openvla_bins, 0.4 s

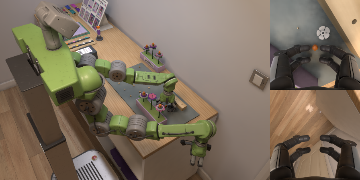R 307 353 1222, 0 72 69, 19 -68 71, 24, tips 19 -20 130, 18 20 131, -18 20 130, -18 -20 130. L 200 125 1561, -1 72 69, 99 12 -11, 22, tips 19 19 131, 18 -19 131, -18 -19 130, -18 19 131. Base. Camera 1180, 0 -72 -69

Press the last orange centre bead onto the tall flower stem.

128 128 128 128 128 128 48 128 128 128 128 128 128 128 128 128 128 128 128 128 129 129 128 128 128 45 128 128 128 128 128 128 128 128 128 128 128 128 128 128 128
